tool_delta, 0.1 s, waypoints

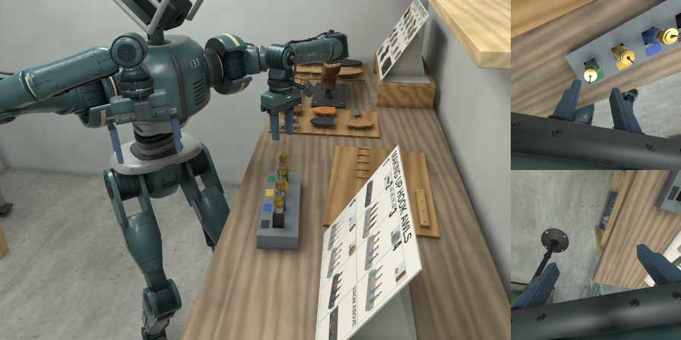R -230 450 901, 8 99 -12, 94 -3 34, 110. L 63 552 1201, 3 100 -3, -72 0 -70, 41. Base. Camera 1565, -1 48 87, 100 2 0

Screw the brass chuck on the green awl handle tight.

R500500500499501499500 L523535461499525504535 B500500500
